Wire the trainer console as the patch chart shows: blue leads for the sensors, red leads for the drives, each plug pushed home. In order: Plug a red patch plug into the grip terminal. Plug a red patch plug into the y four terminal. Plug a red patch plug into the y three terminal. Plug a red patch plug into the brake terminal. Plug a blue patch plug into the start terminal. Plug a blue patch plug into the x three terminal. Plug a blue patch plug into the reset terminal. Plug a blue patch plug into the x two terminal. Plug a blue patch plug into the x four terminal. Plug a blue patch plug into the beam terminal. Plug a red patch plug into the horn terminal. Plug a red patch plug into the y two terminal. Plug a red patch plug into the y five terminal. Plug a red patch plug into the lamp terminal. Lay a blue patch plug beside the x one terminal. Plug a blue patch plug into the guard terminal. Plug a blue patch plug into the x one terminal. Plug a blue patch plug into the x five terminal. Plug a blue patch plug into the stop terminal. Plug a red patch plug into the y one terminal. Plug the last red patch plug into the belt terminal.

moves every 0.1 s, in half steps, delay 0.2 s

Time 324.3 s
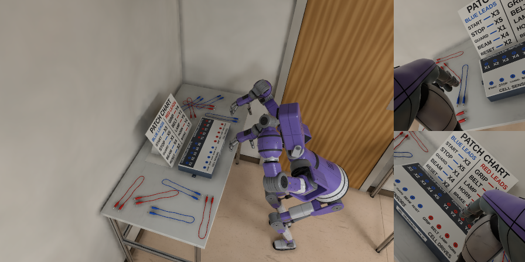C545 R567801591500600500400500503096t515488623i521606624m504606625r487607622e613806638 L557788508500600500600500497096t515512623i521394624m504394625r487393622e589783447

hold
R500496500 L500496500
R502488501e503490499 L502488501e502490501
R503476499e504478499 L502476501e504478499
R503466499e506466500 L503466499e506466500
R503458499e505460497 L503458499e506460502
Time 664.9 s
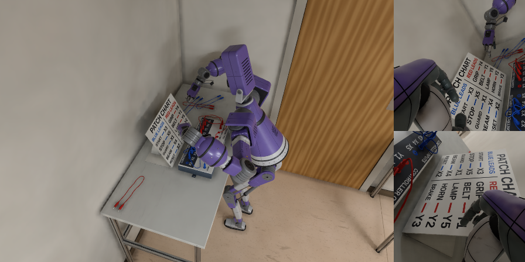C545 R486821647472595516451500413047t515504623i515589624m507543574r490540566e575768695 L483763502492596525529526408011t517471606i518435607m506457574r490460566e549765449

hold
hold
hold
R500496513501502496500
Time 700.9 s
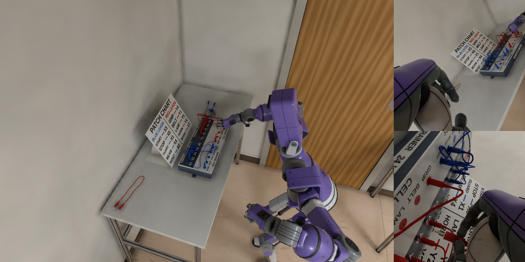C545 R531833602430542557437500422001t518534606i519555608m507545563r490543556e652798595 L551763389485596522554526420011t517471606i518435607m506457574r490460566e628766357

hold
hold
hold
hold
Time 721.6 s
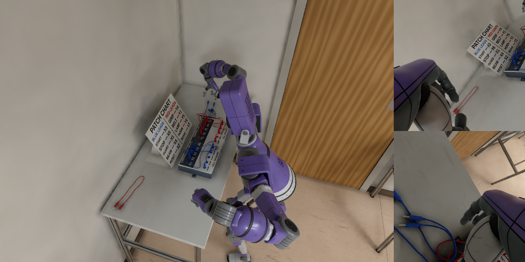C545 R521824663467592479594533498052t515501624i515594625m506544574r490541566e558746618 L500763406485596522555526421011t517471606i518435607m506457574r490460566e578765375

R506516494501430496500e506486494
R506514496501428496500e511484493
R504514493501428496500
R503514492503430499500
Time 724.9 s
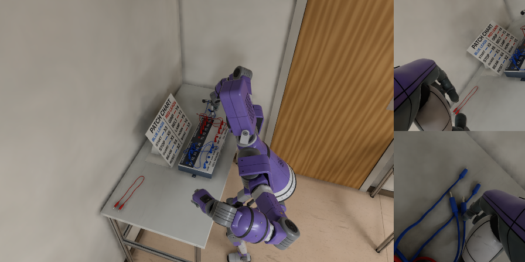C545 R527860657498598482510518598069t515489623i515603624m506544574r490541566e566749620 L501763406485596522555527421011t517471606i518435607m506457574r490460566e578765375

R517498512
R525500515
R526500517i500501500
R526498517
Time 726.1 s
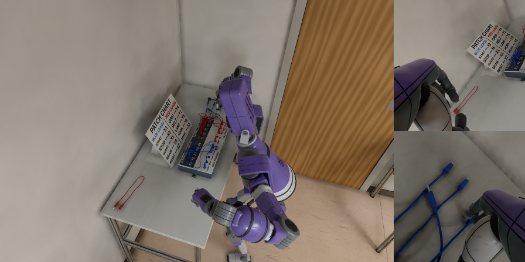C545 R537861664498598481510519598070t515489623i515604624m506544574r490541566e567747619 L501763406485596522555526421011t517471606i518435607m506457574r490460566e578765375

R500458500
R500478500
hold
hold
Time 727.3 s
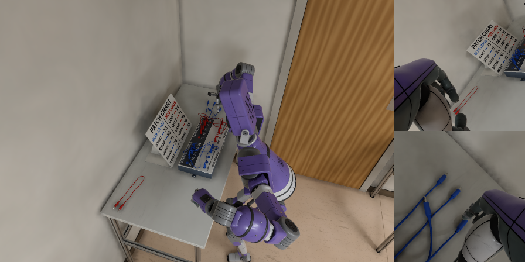C545 R537850664498598481510519598069t515490624i515604624m506544574r490541566e568739616 L501763406485596522555526421011t517471606i518435607m506457574r490460566e578765375

hold
hold
hold
hold
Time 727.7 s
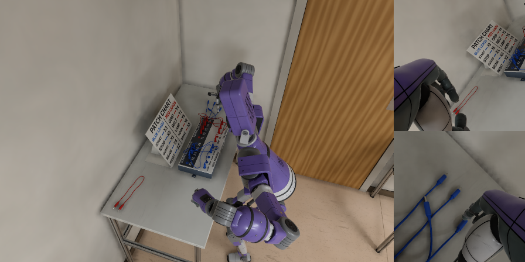C545 R537850664498598481510519598069t515490624i515604624m506544574r490541566e568739616 L501763406485596522555526421011t517471606i518435607m506457574r490460566e578765375

hold
hold
hold
hold
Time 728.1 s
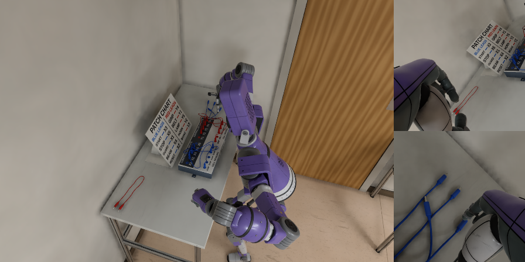C545 R537850664498598481510520598069t515490624i515604624m506544574r490541566e568739616 L501763406485596522555526421011t517471606i518435607m506457574r490460566e578765375

hold
hold
hold
hold
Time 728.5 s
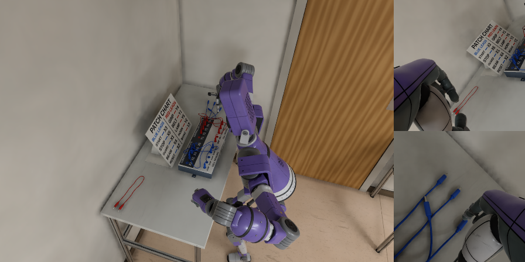C545 R537850664498598481510519598069t515490624i515604624m506544574r490541566e568739616 L501763406485596522555526421011t517471606i518435607m506457574r490460566e578765375

hold
hold
hold
hold
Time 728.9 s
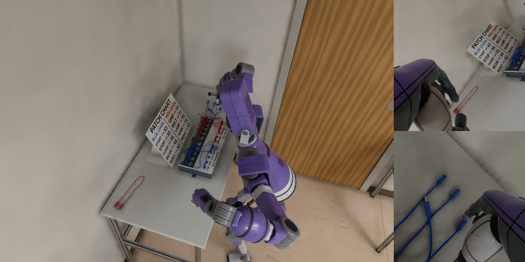C545 R537850664498598481510519598069t515490624i515604624m506544574r490541566e568739616 L501763406485596522555526421011t517471606i518435607m506457574r490460566e578765375

hold
hold
hold
hold
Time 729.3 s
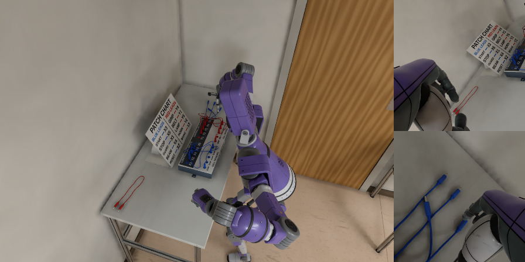C545 R537850664498598481510519598069t515490624i515604624m506544574r490541566e568739616 L501763406485596522555526421011t517471606i518435607m506457574r490460566e578765375

hold
hold
hold
hold
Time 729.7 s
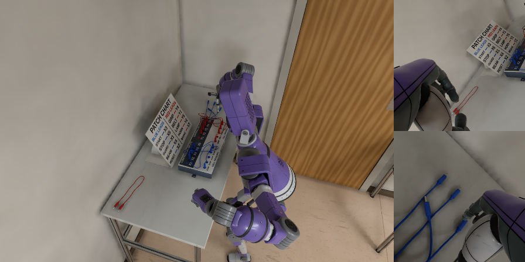C545 R537850664498598481510519598069t515490624i515604624m506544574r490541566e568739616 L501763406485596522555526421011t517471606i518435607m506457574r490460566e578765375

hold
hold
hold
hold
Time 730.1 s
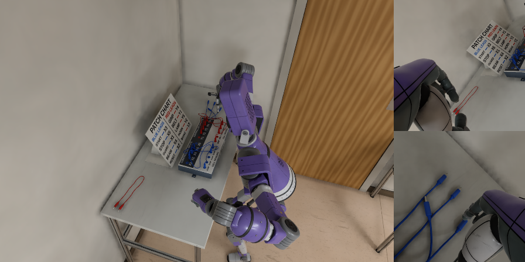C545 R537850664498598481510519598069t515490624i515604624m506544574r490541566e568739616 L501763406485596522555526421011t517471606i518435607m506457574r490460566e578765375

hold
hold
hold
hold
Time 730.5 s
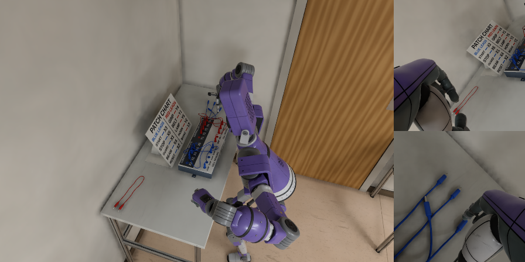C545 R537850664498598481510519598069t515490624i515604624m506544574r490541566e568739616 L501763406485596522555526421011t517471606i518435607m506457574r490460566e578765375

hold
hold
hold
hold
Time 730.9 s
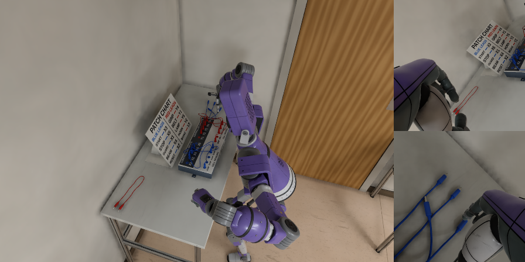C545 R537850664498598481510519598069t515490624i515604624m506544574r490541566e568739616 L501763406485596522555526421011t517471606i518435607m506457574r490460566e578765375

hold
hold
hold
hold
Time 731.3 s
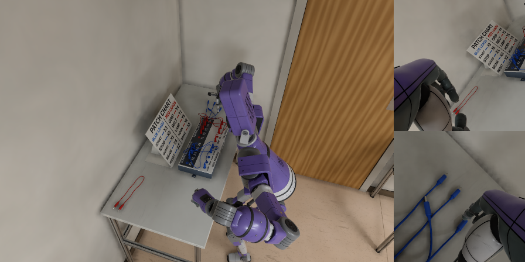C545 R537850664498598481510519598069t515490624i515604624m506544574r490541566e568739616 L501763406485596522555526421011t517471606i518435607m506457574r490460566e578765375

hold
hold
hold
hold
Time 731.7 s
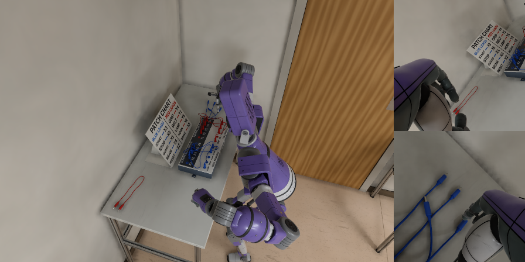C545 R537850664498598481510519598069t515490624i515604624m506544574r490541566e568739616 L501763406485596522555526421011t517471606i518435607m506457574r490460566e578765375

hold
hold
hold
hold
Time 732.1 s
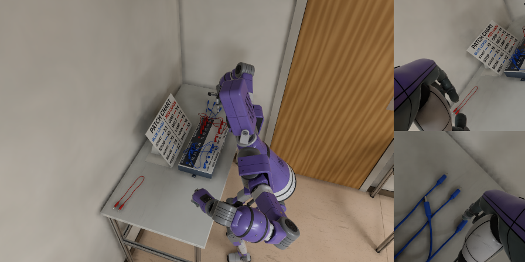C545 R537850664498598481510519598069t515490624i515604624m506544574r490541566e568739616 L501763406485596522555526421011t517471606i518435607m506457574r490460566e578765375

hold
hold
hold
hold
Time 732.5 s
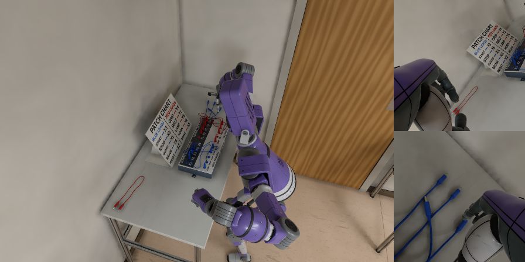C545 R537850664498598481510519598069t515490624i515604624m506544574r490541566e568739616 L501763406485596522555526421011t517471606i518435607m506457574r490460566e578765375

hold
hold
hold
hold
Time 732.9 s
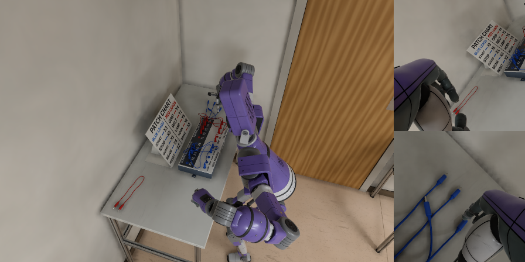C545 R537850664498598481510519598069t515490624i515604624m506544574r490541566e568739616 L501763406485596522555526421011t517471606i518435607m506457574r490460566e578765375

hold
hold
hold
hold
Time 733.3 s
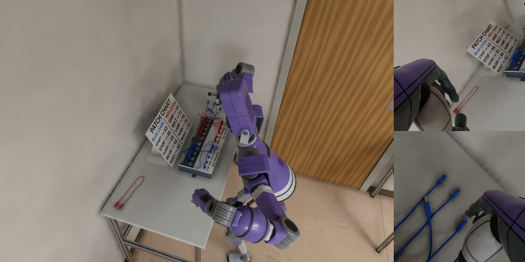C545 R537850664498598481510519598069t515490624i515604624m506544574r490541566e568739616 L501763406485596522555526421011t517471606i518435607m506457574r490460566e578765375

hold
hold
hold
hold
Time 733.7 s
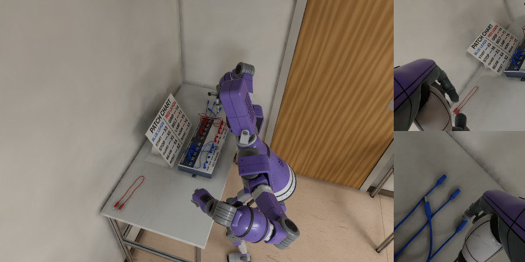C545 R537850664498598481510519598069t515490624i515604624m506544574r490541566e568739616 L501763406485596522555526421011t517471606i518435607m506457574r490460566e578765375

hold
hold
hold
hold
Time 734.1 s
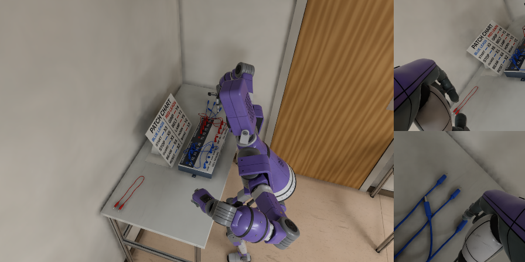C545 R537850664498598481510519598069t515490624i515604624m506544574r490541566e568739616 L501763406485596522555526421011t517471606i518435607m506457574r490460566e578765375

hold
hold
hold
hold
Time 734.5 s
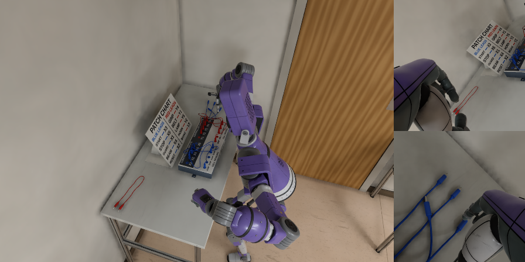C545 R537850664498598481510519598069t515490624i515604624m506544574r490541566e568739616 L501763406485596522555526421011t517471606i518435607m506457574r490460566e578765375

hold
hold
hold
hold
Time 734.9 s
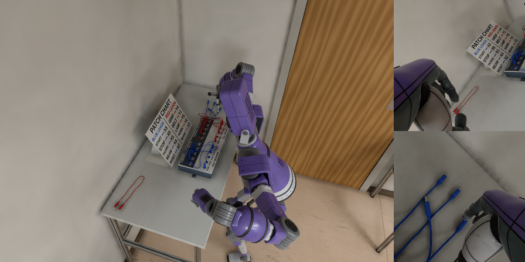C545 R537850664498598481510519598069t515490624i515604624m506544574r490541566e568739616 L501763406485596522555526421011t517471606i518435607m506457574r490460566e578765375

hold
hold
hold
hold
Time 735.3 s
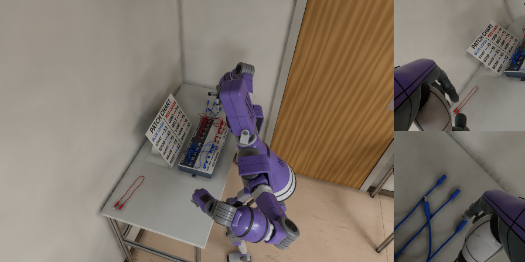C545 R537850664498598481510519598069t515490624i515604624m506544574r490541566e568739616 L501763406485596522555526421011t517471606i518435607m506457574r490460566e578765375

hold
hold
hold
hold
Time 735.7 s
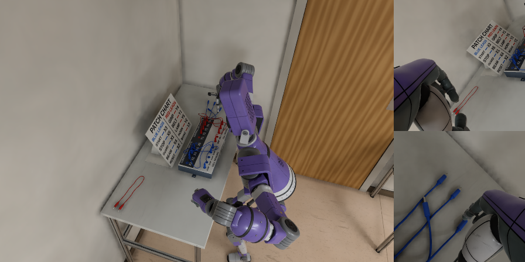C545 R537850664498598481510519598069t515490624i515604624m506544574r490541566e568739616 L501763406485596522555526421011t517471606i518435607m506457574r490460566e578765375

hold
hold
hold
hold
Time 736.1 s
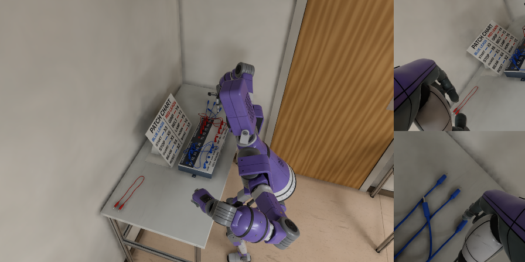C545 R537850664498598481510519598069t515490624i515604624m506544574r490541566e568739616 L501763406485596522555526421011t517471606i518435607m506457574r490460566e578765375

hold
hold
hold
hold
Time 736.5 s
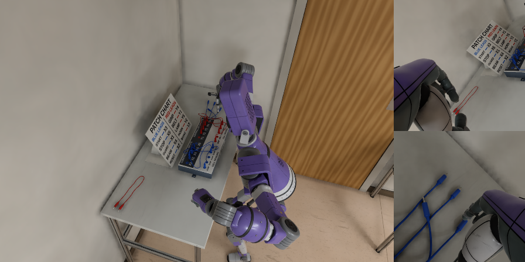C545 R537850664498598481510519598069t515490624i515604624m506544574r490541566e568739616 L501763406485596522555526421011t517471606i518435607m506457574r490460566e578765375

hold
hold
hold
hold
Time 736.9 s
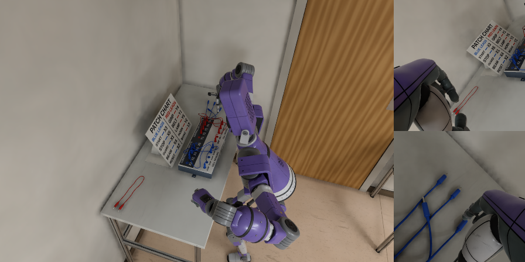C545 R537850664498598481510519598069t515490624i515604624m506544574r490541566e568739616 L501763406485596522555526421011t517471606i518435607m506457574r490460566e578765375

hold
hold
hold
hold
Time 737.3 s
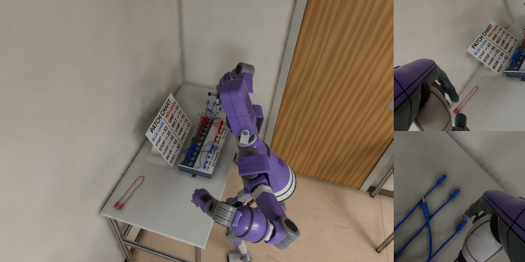C545 R537850664498598481510519598069t515490624i515604624m506544574r490541566e568739616 L501763406485596522555526421011t517471606i518435607m506457574r490460566e578765375

hold
hold
hold
hold
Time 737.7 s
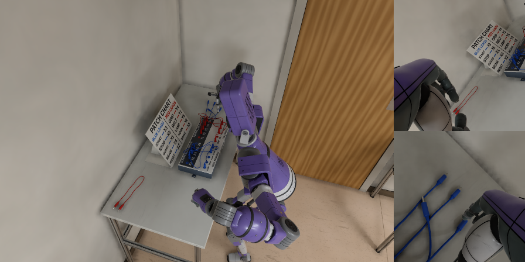C545 R537850664498598481510519598069t515490624i515604624m506544574r490541566e568739616 L501763406485596522555526421011t517471606i518435607m506457574r490460566e578765375

hold
R501480498t500507501i500495501 L490500505500496494500
R501456498t500513501i500489501 L475502511501490484500
R501426498i500488501 L449528525500480468500
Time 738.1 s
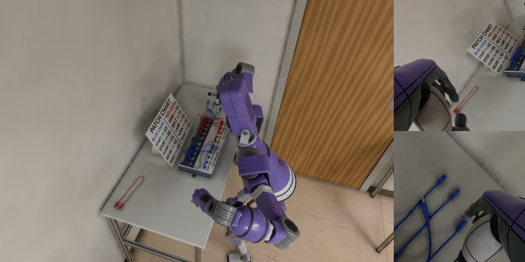C545 R537850664498598481510519598069t515490624i515604624m506544574r490541566e568739616 L501763406485596522555526421011t517471606i518435607m506457574r490460566e578765375

R501412498t500508500i500488494 L427556541498470457500
R490424492496494501500i500489487 L416570556494464456500
R475448481489486502500t500500497i501488483 L417570565492462461500
R446468459482470504500t500504493i501490488 L421562572491462471500
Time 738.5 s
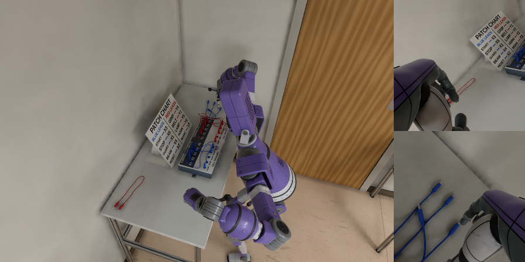C545 R537837664498598481510519598047t515504626i515589625m506544574r490541566e571731610 L492769411502598521568514428011t517471606i518435607m506457574r490460566e567765373

R423468440477454507500t500510486i501490495 L420558581491460476500
R417464428473444510500t500511484i501490499 L424544586491460484500
R422456425475440513500t501511488i501495500 L430536595491460490500
R427448423476438515500t501510495i501495500 L434526600492462499500
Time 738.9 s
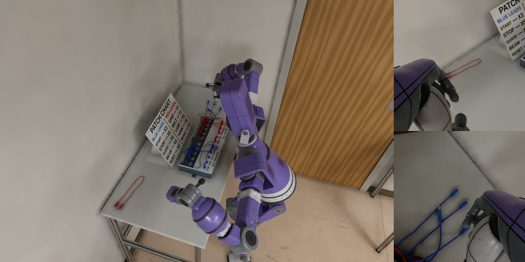C545 R527828655500596470491530595034t516509618i516574608m506544574r490541566e578731609 L476782425520596518586492449011t517471606i518435607m506457574r490460566e537780376

R428444419479434518500t501510498i500496500 L436520603494462504500e410508554
R438438422483434520500t500505499i500498499 L445512602497464509500
R445432424486434523500t500503498i501494497m500500498r500500499 L451506606500466513500
R459426429489436526500t500499500i500499500m500500501r500500501 L459502609504470518500
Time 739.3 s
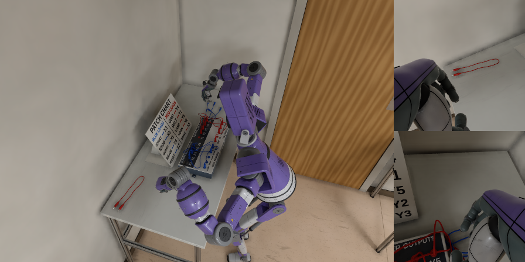C545 R512818639507590457449540576017t517523607i517567608m506544574r490541566e585738611 L462788445519596519596486475011t517471606i518435607m506457574r490460566e516785386

R468426432491434527500t501502501m500500501 L465502611507472522500
R478422435495436528500t501503501r500500501 L472500602510476520500
R483420437499436529500t501505498i501495498m500500499r500500499 L477498592513480519500
R492420442502438532500t500502500i500501500m499500500r500500499 L484506566509488516500
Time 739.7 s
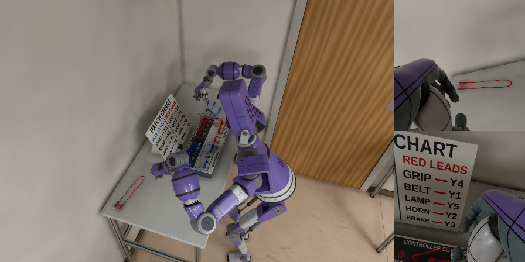C545 R503803624513589456415533541013t517525606i518564607m506543574r490540566e589746614 L453789467504597523600497497011t517471606i518435607m506457574r490460566e501786399

R498418444504436533500i500501500m499500500 L492514544509492511500
R505420447506436534500m500500501e501528511 L497514522
R511426449507440534500 L500506506
R516432453509442537500
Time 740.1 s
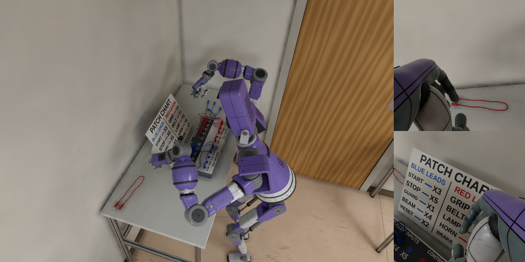C545 R501786612511592463401512499010t518529606i518564607m506543574r490541566e591753616 L449790482491595530599507508011t517471606i518435607m506457574r490460566e495789408

R521436456509442537500
R526438460512442540500
R529442465512444538500
R527454471512452534500
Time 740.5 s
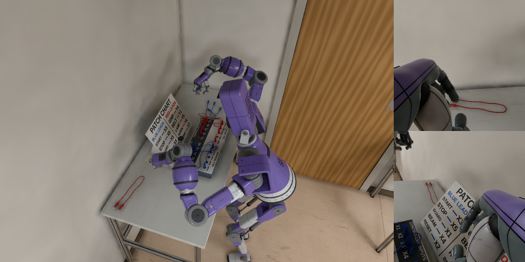C545 R504772603501596473410489458010t517529607i518565607m506543575r490541566e591758618 L449791483490595531599508508011t517471606i518435607m506457574r490460566e495789409

R521466475510462527500
R513490486507478517500
R504508493502490507500
R501512498
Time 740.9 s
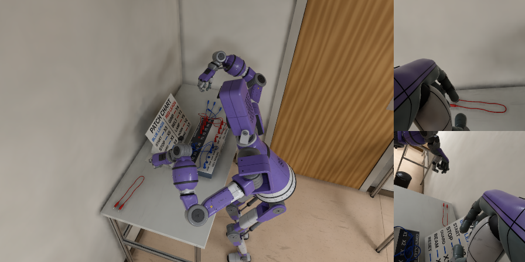C545 R509762597485597479434474429010t517529607i518565607m506543575r490541566e589763620 L449791483490595531599508508011t517471606i518435607m506457574r490460566e495789409

R499506502
hold
hold
hold
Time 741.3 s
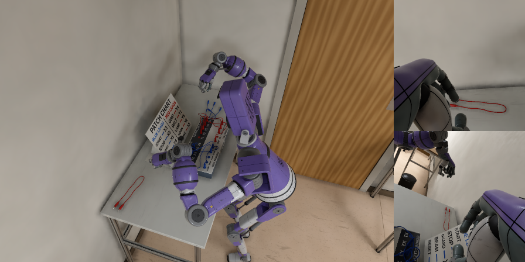C545 R509763596483596479438473426010t517529607i518565607m506543575r490541566e590764620 L449791483490595531599508508011t517471606i518435607m506457574r490460566e495789409

B499498495
B497493485
B496488473
B494483463
B492478453
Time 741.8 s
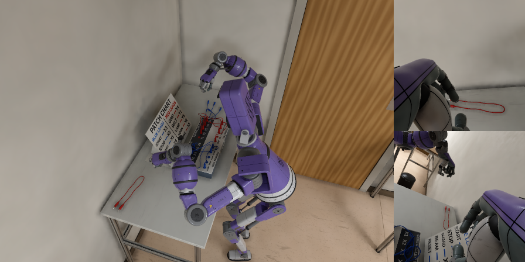C545 R511763598483596480437473427010t517529607i518565607m506543575r490541566e593764620 L449791485491595531600507507011t517471606i518435607m506457574r490460566e494789411

B490474444
B489470436
R502500501 B487467428
B486465423
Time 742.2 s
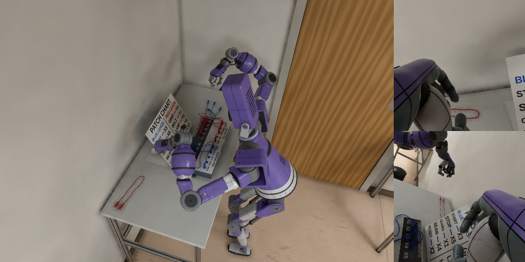C545 R528763614480596482428473436010t517529607i518565607m506543575r490541566e612764625 L452791510495595532600507494011t517471606i518435607m506457574r490460566e487789430

B485463418
B485463417
B485462414
B485462415
